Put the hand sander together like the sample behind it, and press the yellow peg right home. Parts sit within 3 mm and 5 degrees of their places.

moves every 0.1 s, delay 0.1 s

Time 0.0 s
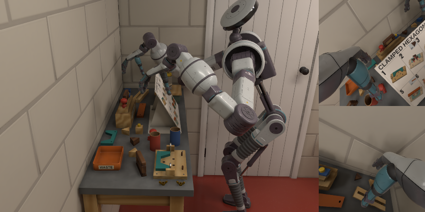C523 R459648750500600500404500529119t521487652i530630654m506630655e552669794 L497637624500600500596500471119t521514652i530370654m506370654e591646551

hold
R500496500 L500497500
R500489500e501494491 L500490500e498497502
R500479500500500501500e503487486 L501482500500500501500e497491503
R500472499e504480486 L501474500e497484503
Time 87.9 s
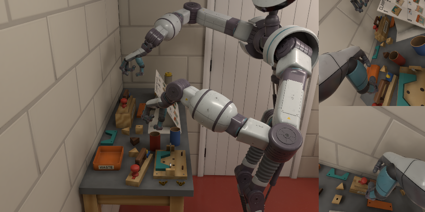C523 R463628663495599487403498523023t524528633i525588635m508554593e556550758 L489657559471595488562509422023t524472633i525412635m509446593e610638485

done
